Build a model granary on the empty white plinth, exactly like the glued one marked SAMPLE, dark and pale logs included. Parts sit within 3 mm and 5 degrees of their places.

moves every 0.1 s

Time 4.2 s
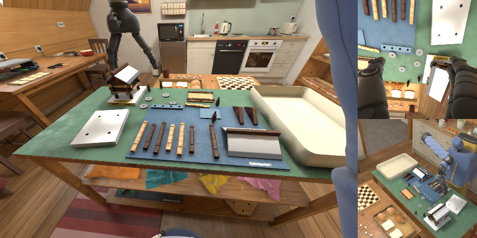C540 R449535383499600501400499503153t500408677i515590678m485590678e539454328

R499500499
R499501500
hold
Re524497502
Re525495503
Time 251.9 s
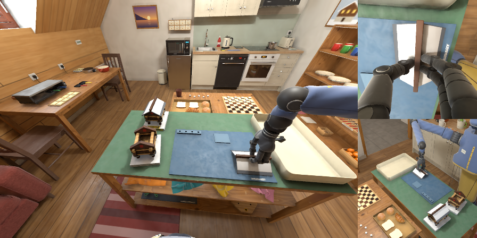C540 R596644341500600501491501400011t500483677i515517678m485516679e675527283

Rt500499500i500496500m500500499
Rt500505498i500498499m500495498
Rt500512496i500495498m500489497
Rt500518493i500490496m500485495
Rt500518492i500488495m500484494
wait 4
R498499500
R498492500
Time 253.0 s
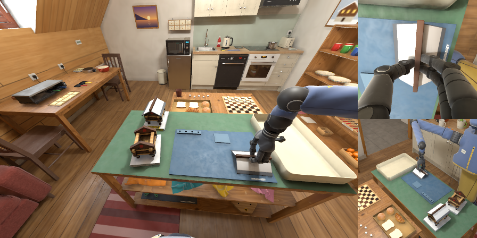C540 R596644341500600501491501400009t500484676i515515678m485515678e675527283

R498484500
R497478500e511505473
R497479500e511504473
R498487500
R498496500
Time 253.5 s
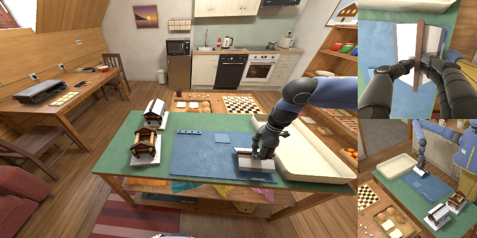C540 R597636341500600501491501400009t500484676i515515678m485515678e675524281

hold
hold
R492487501500502500500
R484476502500505500500
R470472505500509500500
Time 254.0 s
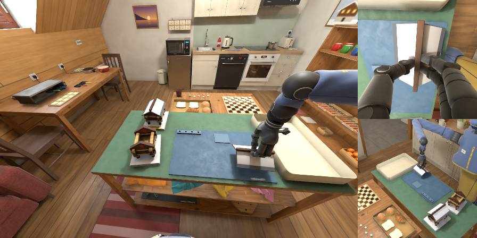C540 R592629342499600501486501401009t500484676i515515678m485515678e674521283

R458474507500512500500e492486509
R450478509499513500500
R446481509499513500500
R446485509500514500500e485491520
R444487509500514501500e484491519
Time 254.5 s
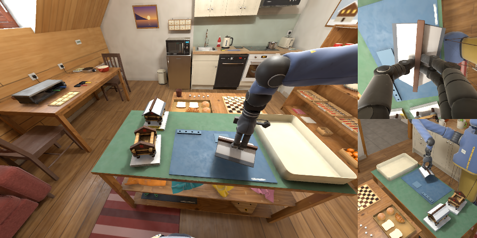C540 R569620345500600501465501406009t500484676i515515678m485515678e657505304

R444488509500514501500e484493519
R443489509500514501500e483495519
R444490509500514501500e483496517
R444490509500514501500e483497516
R445490509500514501500e484498515
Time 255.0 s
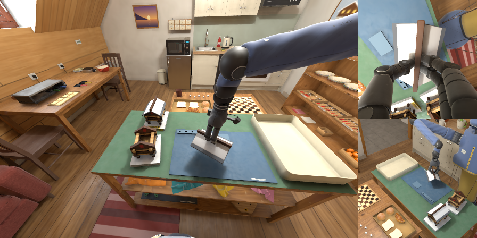C540 R536613350500600501440501420009t500484676i515515678m485515678e632494326

R445490509500514501500e484499514
R445490509500514501500e483499512
R444490509500513501500e483499511
R444490509500513501500e483499511
R444490509500514501500e482499510
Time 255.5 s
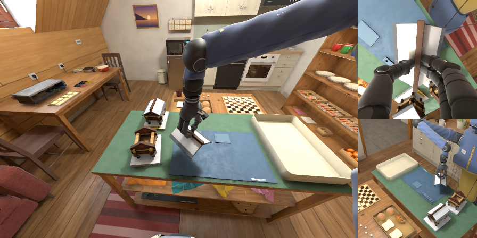C540 R507608355499600500421500439009t500484676i515515678m485515678e605489341

R445490508500514501500e483500509
R445490508501514501500e483501508
R445490509501514501500e482501507
R445491508500513501500e482502506
R445492508500513501500e482502506
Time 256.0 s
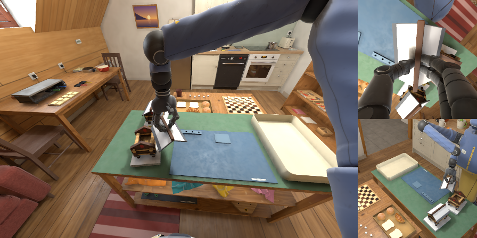C540 R477602359499600500408499461009t500484676i515515678m485515678e578486349

R445494509500513501500e481503506
R444497509500514501500e480505507
R445501508501514501500e478498502
R452508507501512501500e481494498
R460514506500510501500e490501501
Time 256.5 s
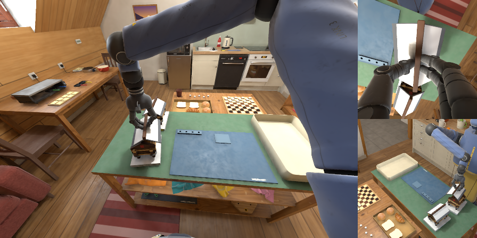C540 R452603364498600500401498483009t500484676i515515678m485515678e550486352

R474519504500507501500i500487495m500486495e504510505
R487521502501504501500
R496514500
hold
R499500499
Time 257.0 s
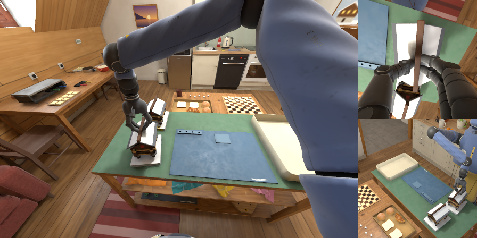C540 R444610365497600501401497490009t500484676i515515678m485515679e542490354

hold
hold
hold
R499501500
R500502500
hold
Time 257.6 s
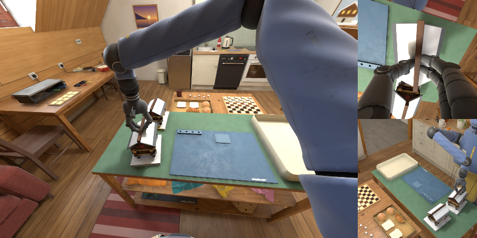C540 R445610365497600501401497490009t500484676i515515678m485515679e543490355

hold
hold
R498504499
R498508498501500501500
R499508499
R499506500
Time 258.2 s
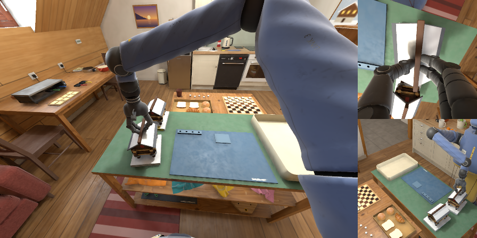C540 R445613365496600502401496490009t500484676i515515678m485515679e543492355

R499506500
R499507499
R499508499
R499507500
R499505500
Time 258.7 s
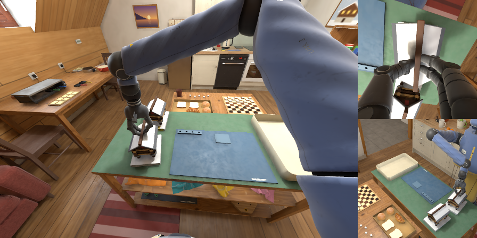C540 R445616365496600502401496490009t500484676i515515678m485515679e543494357

hold
hold
R498500500
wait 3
Rt500508497i500493498m500492498
Rt500499500i500499500m500499500
Rt500498500i500501500m500501500
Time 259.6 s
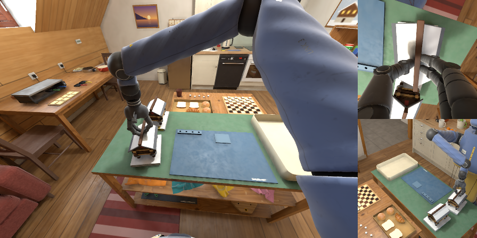C540 R444616365496600502401496490010t500483677i515516678m485515679e543495357

Rt500498500i500503500m500503500
Rt500497499i500504499m500504499
Rt500493500i500508500m500509500
Rt500485500i500516500m500516499
Rt500479500i500522500m500522499
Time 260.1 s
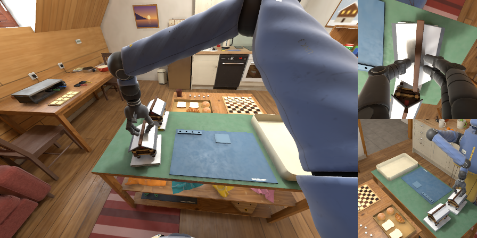C540 R444616365496600502401496490035t500471677i515528678m485528678e543495357

Rt500479500i500521500m500521499
Rm500514500
hold
hold
hold
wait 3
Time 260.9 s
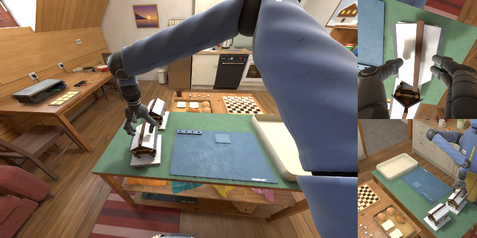C540 R444616365496600502401496490069t500453677i515545678m485545678e543495357

R499495500
R499485500
R499474500e531482492
R498466499e531476488
R498462499
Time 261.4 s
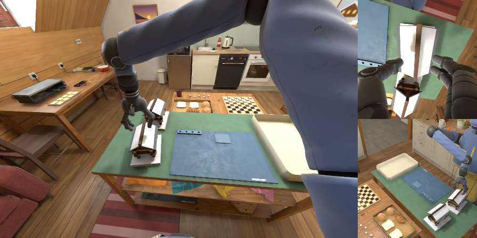C540 R444606365496600502401496490070t500453677i515545678m485545678e544488353

R498462500
R498465501
R499473500
R499481500e530487492
R498492500
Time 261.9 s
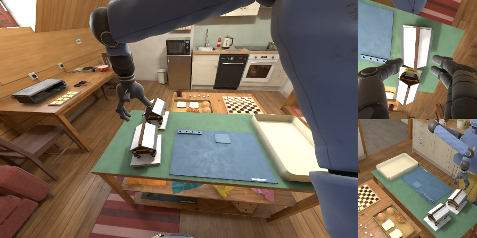C540 R444589365496600502401496490070t500453677i515545678m485545678e546479348

hold
hold
hold
hold
R499500499
